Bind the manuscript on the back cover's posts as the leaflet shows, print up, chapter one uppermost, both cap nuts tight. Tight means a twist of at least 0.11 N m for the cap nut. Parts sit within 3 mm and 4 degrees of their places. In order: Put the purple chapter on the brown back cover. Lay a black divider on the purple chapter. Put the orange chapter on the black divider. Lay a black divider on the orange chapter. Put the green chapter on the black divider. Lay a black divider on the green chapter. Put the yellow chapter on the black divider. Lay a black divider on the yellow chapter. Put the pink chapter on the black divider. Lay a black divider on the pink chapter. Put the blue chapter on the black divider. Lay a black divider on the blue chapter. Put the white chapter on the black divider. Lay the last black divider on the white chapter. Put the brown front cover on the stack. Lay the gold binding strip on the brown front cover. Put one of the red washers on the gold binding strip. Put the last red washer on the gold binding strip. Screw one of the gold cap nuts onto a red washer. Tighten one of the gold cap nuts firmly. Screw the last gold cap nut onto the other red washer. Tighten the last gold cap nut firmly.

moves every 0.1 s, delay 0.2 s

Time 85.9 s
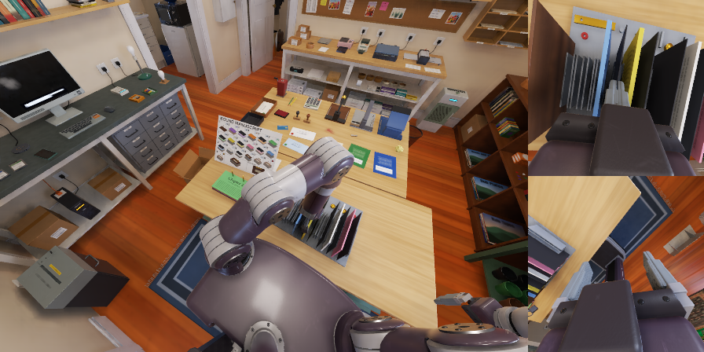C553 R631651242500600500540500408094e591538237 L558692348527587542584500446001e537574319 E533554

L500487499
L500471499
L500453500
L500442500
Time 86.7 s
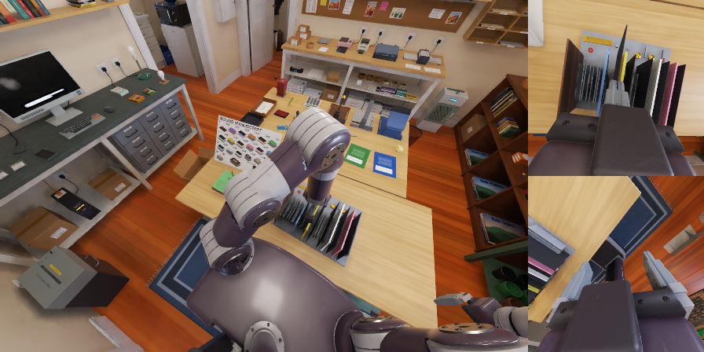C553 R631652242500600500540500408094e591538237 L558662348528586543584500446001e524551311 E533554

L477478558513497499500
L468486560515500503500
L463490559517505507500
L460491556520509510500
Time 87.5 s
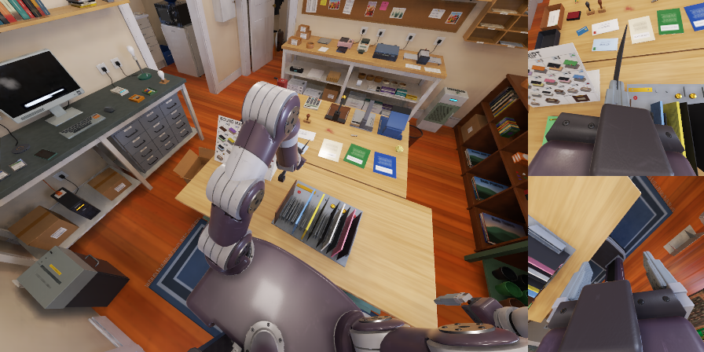C553 R631652242500600500540500408094e591538237 L534644392529563572573533441001e504546324 E533554

L458509513521528510500
L464510500519529505500
L470507489520529499500
Re496498500 L472502482522529495500e442530524
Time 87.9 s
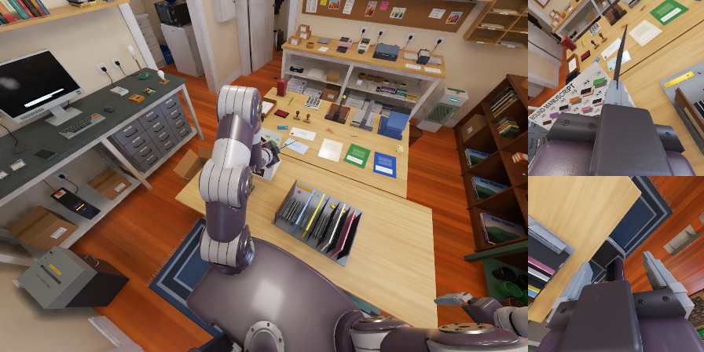C554 R631651242500600500540500408094e591538237 L515647402549547574539564434001e488554338 E533554

L470497475524528491500
L465494470526528489500
L458495464526527488500
L451500461525523488500
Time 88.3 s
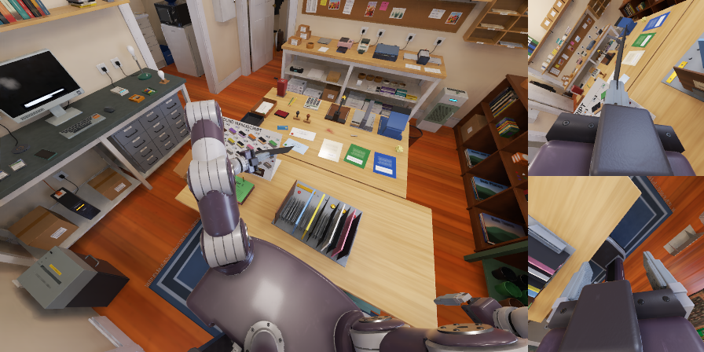C554 R631652242500600500540500408094e591539237 L502647393580519557518583447001e463568348 E533554

L446512471521514492500
L444523486515505497500
L445532499510497501500
L448538508508491504500
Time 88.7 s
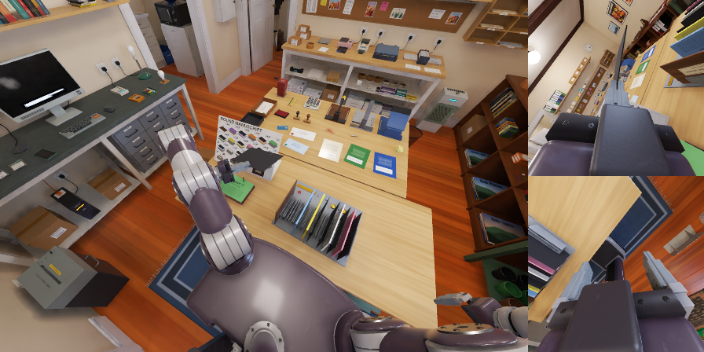C554 R631652242500600500540500408094e591539237 L480649379594492534518595473001e438587347 E533554

L451542510507489505500
L453546509506489506500
L460552507506490507500
L469555506507492508500
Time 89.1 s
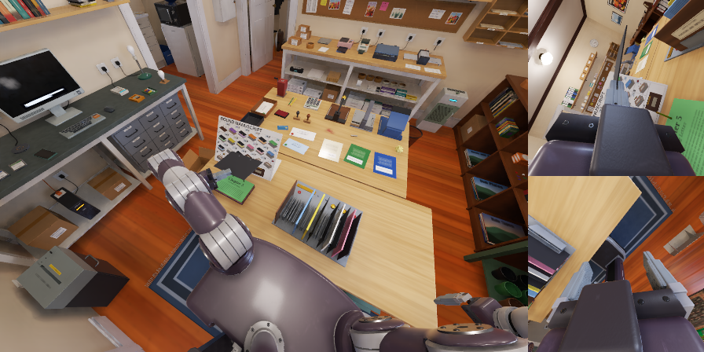C554 R631652242500600500540500408094e591539237 L457666381590493543514598486001e424606341 E533554

L483551507507496508500
L496542507506499507500
L502528505503499505500
L503516504502499504500
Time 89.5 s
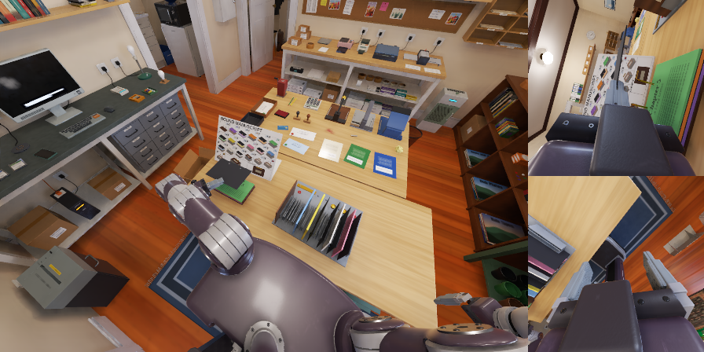C554 R631651242500600500540500408094e592539237 L446688384587497548505600497001e421629334 E533554

L502507503
hold
hold
hold
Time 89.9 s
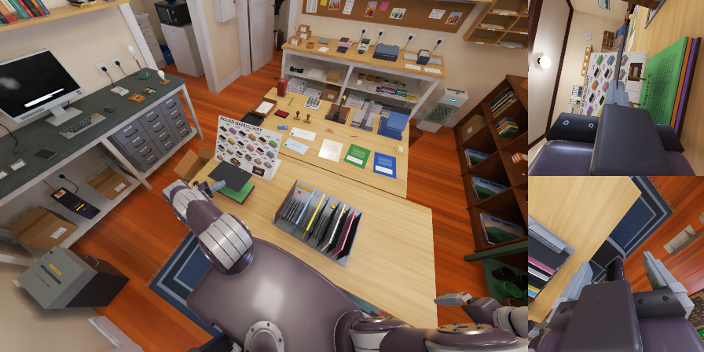C554 R631652242500600500540500408094e591539237 L447694385587500549500600500001e423637333 E533554

hold
hold
hold
L501501499
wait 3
L502513498
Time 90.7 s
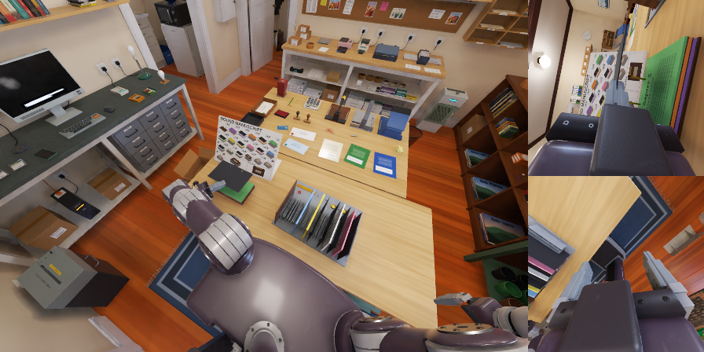C554 R631652242500600500540500408094e591539237 L447694385587500549500600500001e423637333 E533554

L503524496
L502523497e506521494
Re498497500 L500518499e504516496
L500514500
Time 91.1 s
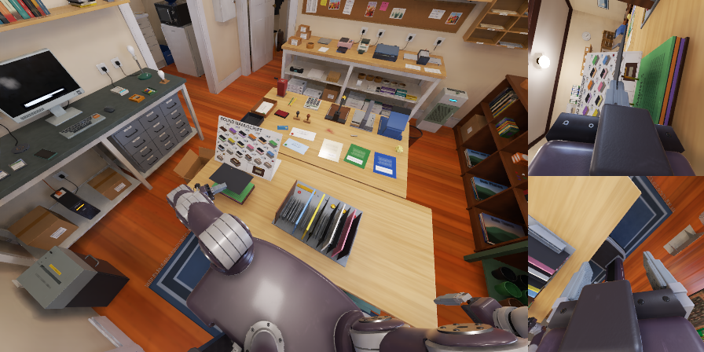C554 R631651242500600500540500408094e591539237 L448700384587500549500600500001e425643332 E533554

L500511500
L500507500
hold
hold
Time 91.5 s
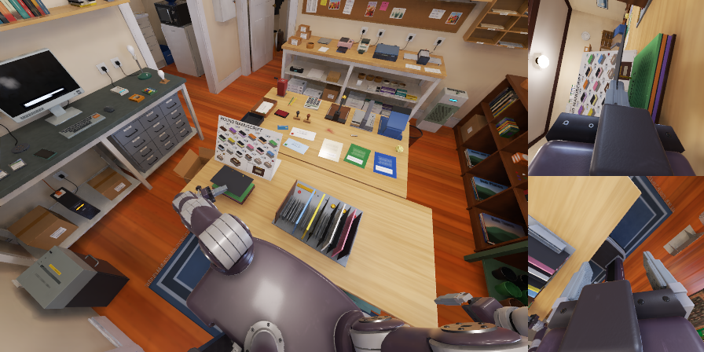C554 R631651242500600500540500408094e592538237 L448705384587500549500600500001e428651329 E533554

hold
L500507500498500501500
L500513500495500503500
L500516500494500504500
L500516501495500503500
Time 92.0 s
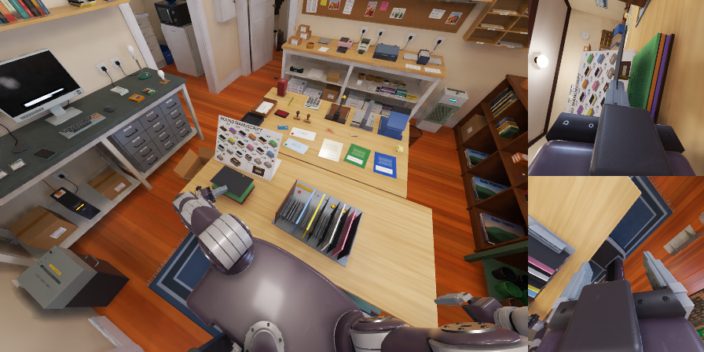C554 R631651242500600500540500408094e592538237 L448706384587501549500600499001e428652329 E533554

L500513501496500503500
L500508500497500502514
L500505500498500501511
hold
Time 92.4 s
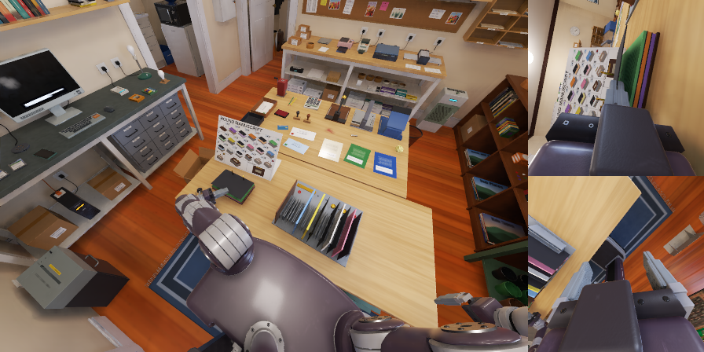C554 R631651242500600500540500408094e592538237 L448711384587509549495599491001e429654328 E533554

hold
hold
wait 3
L499502501
hold
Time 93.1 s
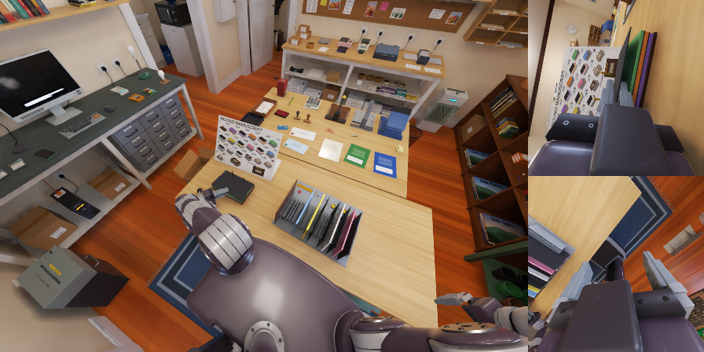C554 R631651242500600500540500408094e592538237 L448712384587511549494599489012e429654328 E533554

L499502500
hold
hold
hold
L494501492
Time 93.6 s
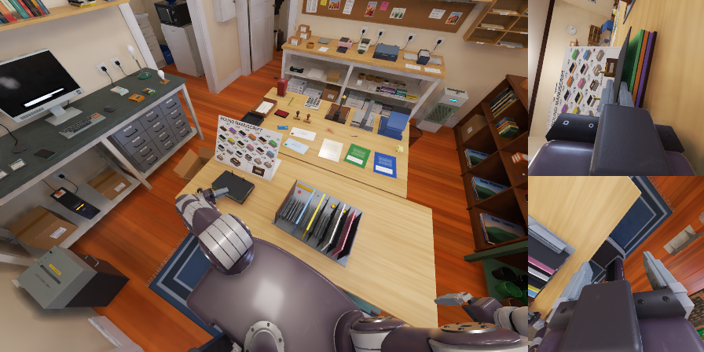C554 R631651242500600500540500408094e592538237 L448713384587511549494599489012e429654328 E533554

L489501484
L488501482
L490501484501500500518
L494498490500501499500
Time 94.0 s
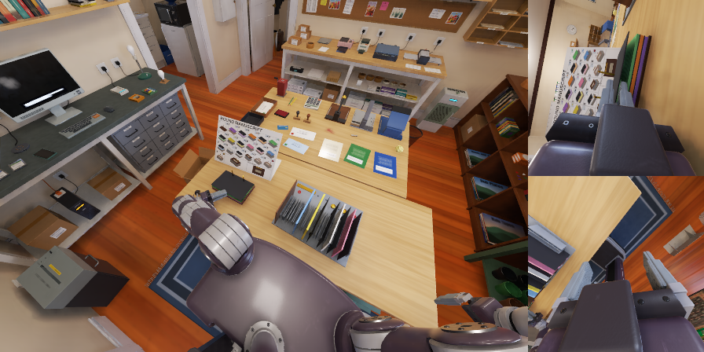C554 R631651242500600500540500408094e592538237 L445712380587511549494599489012e427653326 E533554

L499493497498501498500
L505481501495501494500
L510468503492501490500
L521457510489500488500
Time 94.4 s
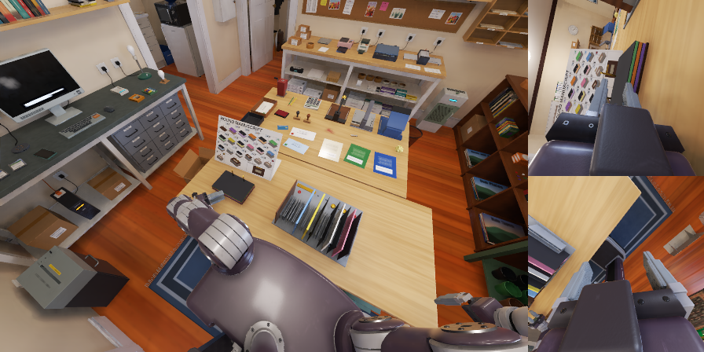C553 R631651242500600500540500408094e592538237 L443710376587509548497599487030e424650325 E533554

L533452518487499487500
L541457525484497488500
L545465531480493489500
L548475533476490491500
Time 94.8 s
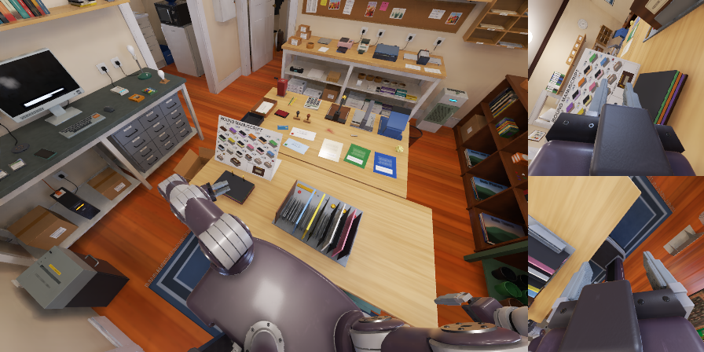C553 R631651242500600500540500408094e592538237 L455691383587502549515594470030e422631335 E533554

L553482531472487492500
L558492522468485494500
L561500512466484496500
L562506500463482499500
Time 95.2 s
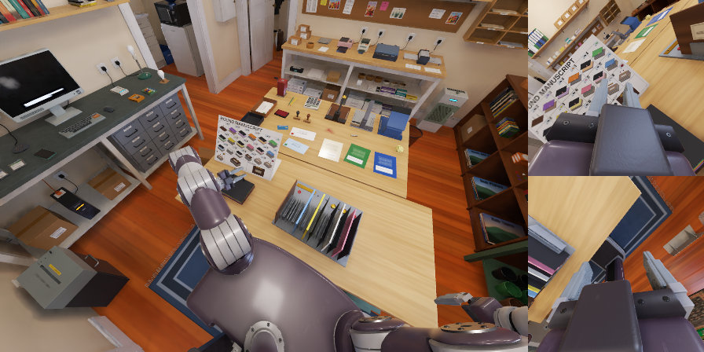C554 R631651242500600500540500408094e592538237 L476680397578512562535574442030e435610349 E533554

L560510488463482502500
L556509480466481505500
L549505476471480506500
L546497474477480506500
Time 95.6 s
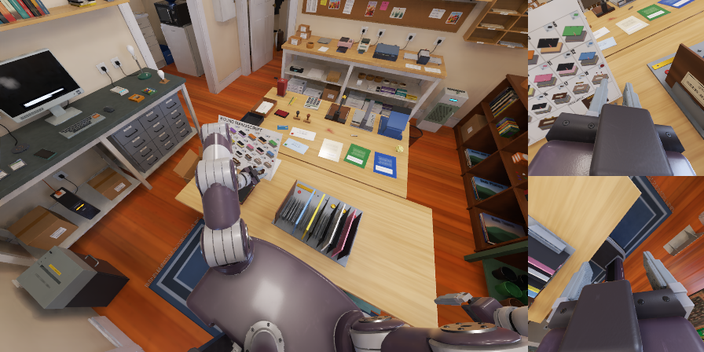C554 R631651242500600500540499408094e591538237 L502683396560547565555535424030e464591357 E533554

Re496498499 L545491473482480505500e575459472
L545486469486481502500
L546484464488482499500
L543484457489483498500
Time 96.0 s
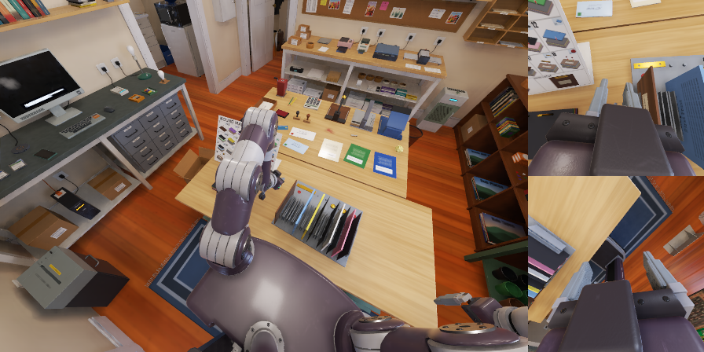C554 R631652242500600500540500408094e591538237 L523681385537571560575515436030e498575350 E533554

L539486450490485497500
L534489447491489496500
L530491444491494497500
L527493441493501498500
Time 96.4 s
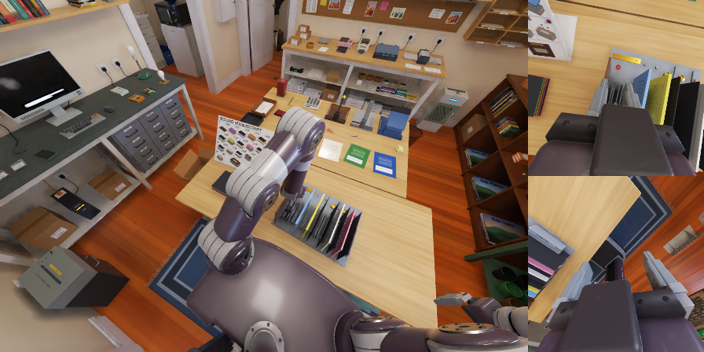C553 R631652242500600500540500408094e590538237 L541674365525579556589504455030e520562330 E533554

L524495441494506500500
L516501449495509501500
L508507461497510502500
L503509477498507503500
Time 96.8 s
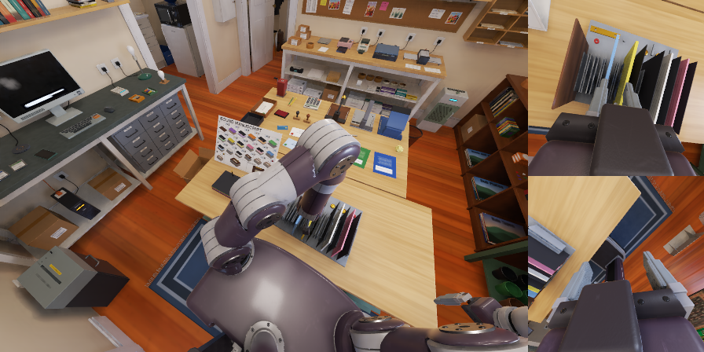C553 R631652242500600500540500408094e591538237 L553671339527584547588498453030e529556309 E533554

L499509491498504502500
L499506498499502501500
hold
hold
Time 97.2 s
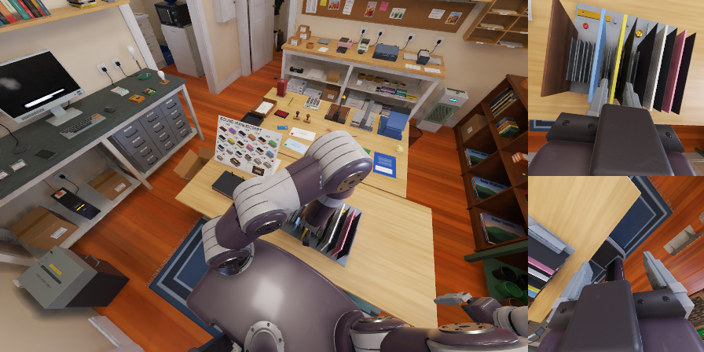C553 R631652242500600500540500408094e591538238 L554674330527586542584500446030e533557303 E533554

L499501500
L500504502500500500487
L509518515
L518532528
L519536530
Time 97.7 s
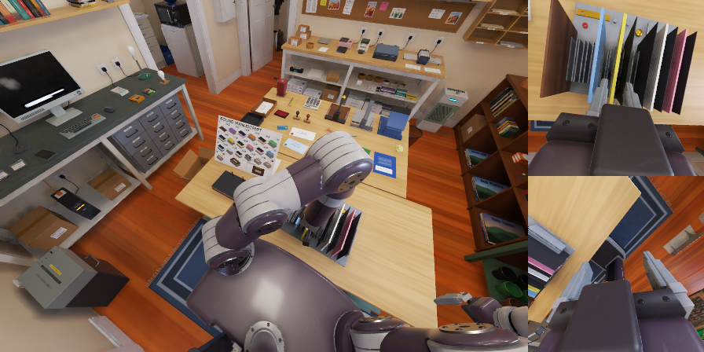C553 R631652242500600500540500408094e591538237 L554675330527587542584500446030e533558303 E533554

L516533526
L509521516
L503510506500501499483
hold
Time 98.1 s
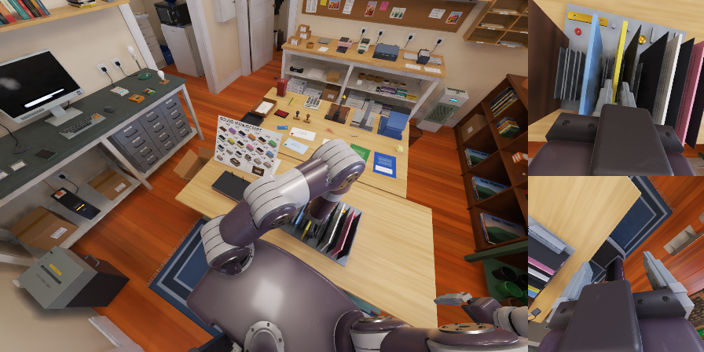C554 R631652242500600500540500408094e590538237 L562689342526587542584501446017e539572313 E533554

hold
hold
hold
hold
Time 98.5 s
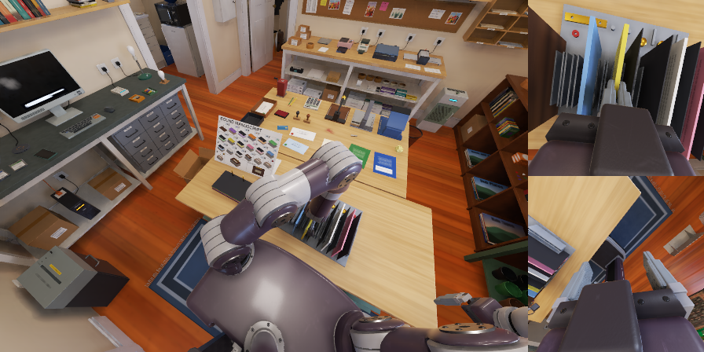C553 R631652242500600500540500408094e591538237 L563691344527587542584500446007e540574315 E533554

hold
L499489500
L499473500501500499500
L500455500
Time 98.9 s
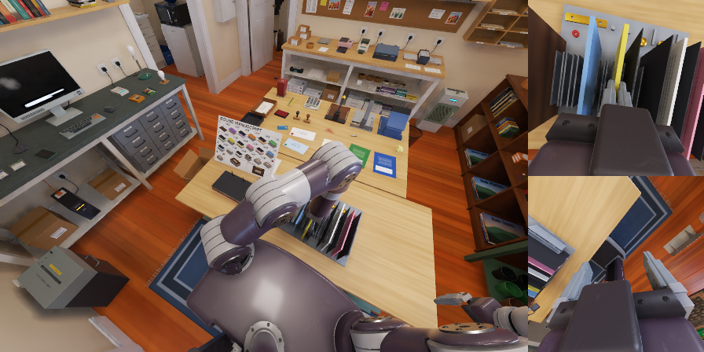C553 R631652242500600500540500408094e591538237 L563691344526587542584501446007e540574315 E533554

L499442499500500499500
L500437501500500498500
L501440506502499497500
L498452525505497496500
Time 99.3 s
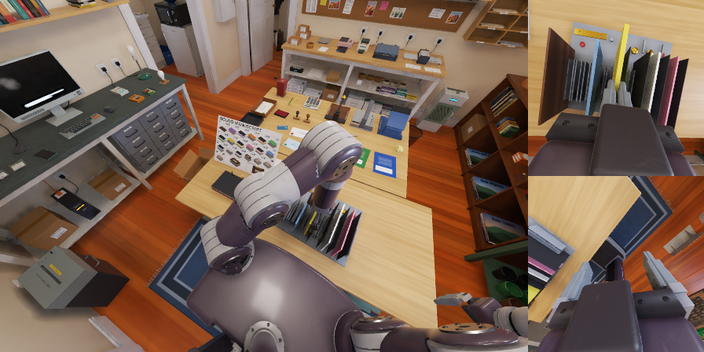C553 R631652242500600500540500408094e590538237 L563669344527587542584500445007e531558310 E533554

L492466545508495495500
L481480556511496498500
L472489559514499503500
L467493558517503507500
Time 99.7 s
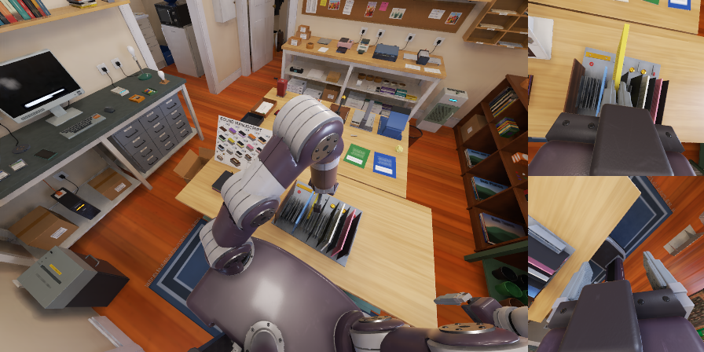C553 R631652242500600500540500408094e591538238 L561650358530581550586500449007e518544309 E533554

L464494556518508509500
L461495554519512512500
L458497551521515514500
L456501546522519514500
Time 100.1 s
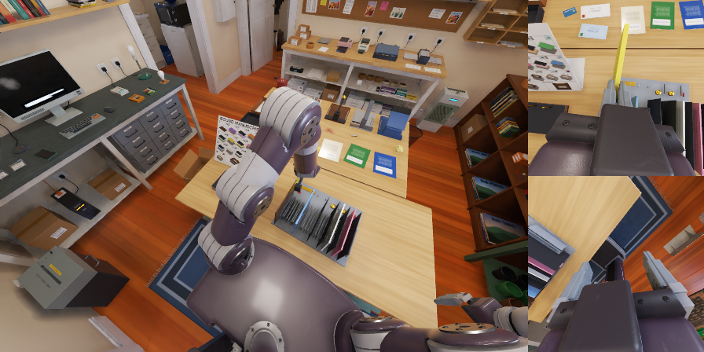C554 R631652242500600500540500408094e591538237 L547647382527570566580522444007e512546319 E533554

L456506538521522514500
L460509525519525512500
L466511513518527509500
L473511502518529504500
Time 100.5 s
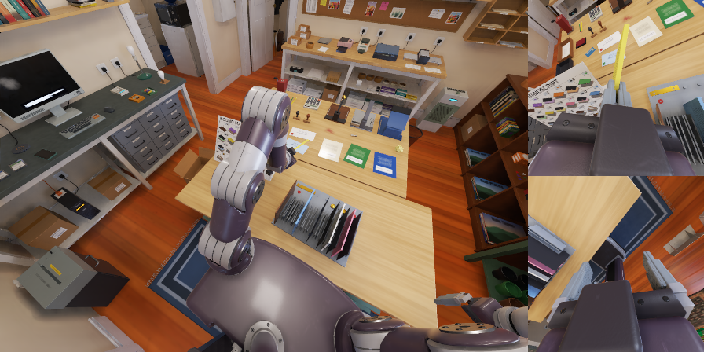C554 R631652242500600500540500408094e591538237 L529649401536554576552556436007e502553334 E533554

L477508492518529499500
Re496498500 L478503484519529495500e447528526
L476498479520528491500
L470495473522528488500
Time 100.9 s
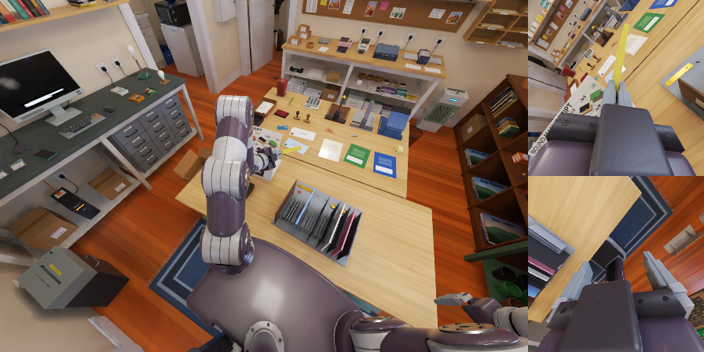C554 R631652242500600500540500408094e591538237 L518653400566536566521575437007e482564348 E533554

L463494467523528487500
L455497463522525487500
L449504466520519489500
L446514479517510493500
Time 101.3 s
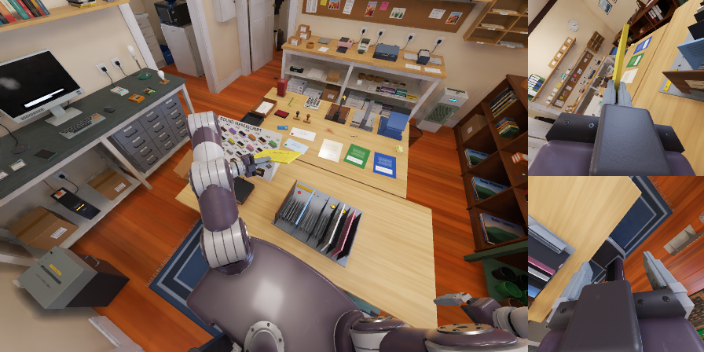C554 R631652242500600500540500408094e591539237 L504651388593505537512590458007e458580354 E533554

L446523493513502497500
L447530504510495501500
L448534511508489504500
L448537511507487505500
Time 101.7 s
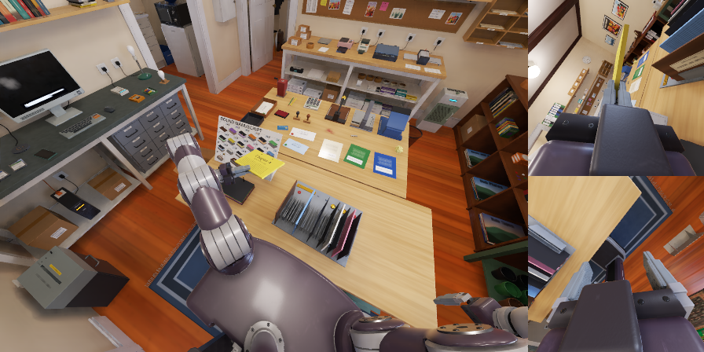C554 R631652242500600500540500408094e591539237 L481659381597491525515596477007e438598351 E533554

L450539508506488505500
L453543505507489506500
L459545502507489506500
L471542500507492506500
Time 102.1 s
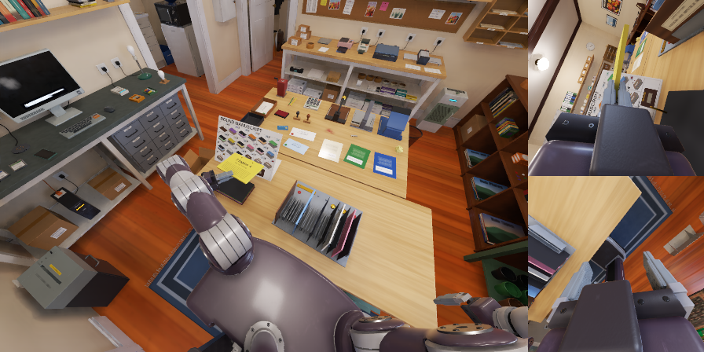C554 R631652242500600500540500408094e592539237 L458675385592495540510599489007e426615343 E533554

L483537500506495506500
L492525500504497504500
L498515500502498502500
hold
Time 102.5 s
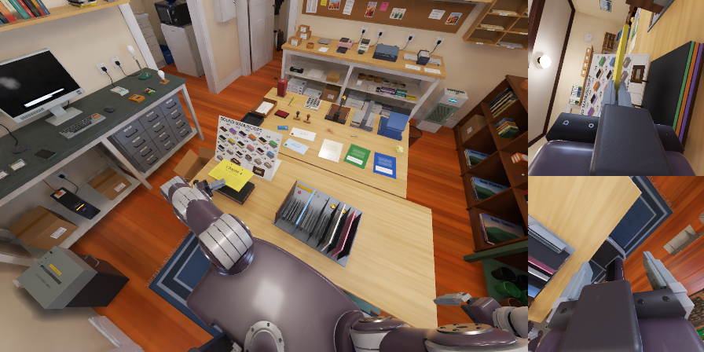C554 R631652242500600500540500408094e592539237 L447692385588499548502600499007e423634335 E533554

hold
hold
L500501499
hold
hold
